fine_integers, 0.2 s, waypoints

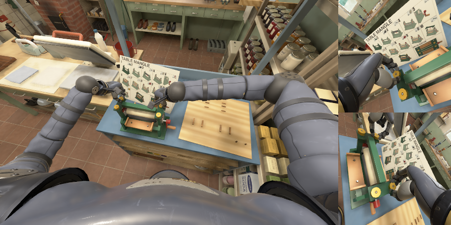R 483 66 221, 0 0 -100, 80 60 0, 16, tips 14 31 124, 24 62 125, 6 62 126, -10 40 62, -21 39 56. L 519 293 221, -1 0 -100, -99 14 1, 16, tips 15 -30 124, 24 -60 125, 5 -62 125, -10 -40 61, -21 -40 55. Base. Camera 119 4 747, 52 3 -85, 6 -100 0
48301,6626,22077,-13961,-28104,-21,1634,1376,3063,12417,2400,6241,12537,551,6153,12571,-972,4014,6237,-2104,3922,5641,51861,29321,22076,20586,-23650,-34,1586,1541,-3041,12381,2426,-6047,12507,541,-6207,12453,-980,-4001,6141,-2074,-3959,5527,0,0,0

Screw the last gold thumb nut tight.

48320,6655,22020,-18553,-25315,124,108,1819,5709,11413,2185,4969,12136,512,4574,11879,-973,4017,5962,-2006,4020,5476,51844,29350,22069,16231,-26790,-93,63,1764,-5597,11424,2173,-4752,12017,536,-5049,11961,-980,-4052,5848,-1999,-4005,5409,8,0,-3
